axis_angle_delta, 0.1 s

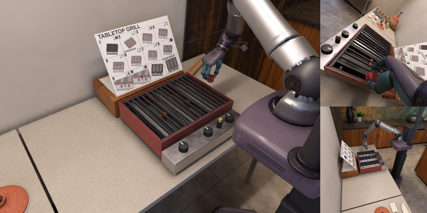R 519 -182 186, 0 0 -100, 13 99 0, 24, tips 16 26 124, 24 64 125, 6 65 125, -10 43 56, -22 42 51. Base. Camera -126 641 833, 61 -48 -64, -62 -79 1

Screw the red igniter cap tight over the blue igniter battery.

position: -1.6 1.3 0.1; rotation: 0.01 0.00 1.00 12.5; gripper: 0.9; thumb: 0.1 1.6 -0.4; index: -0.1 -0.8 -0.2; middle: 0.0 -0.7 -0.2; ring: 0.0 0.0 0.0; little: 0.0 0.0 0.0
base: 0.0 0.0 0.0
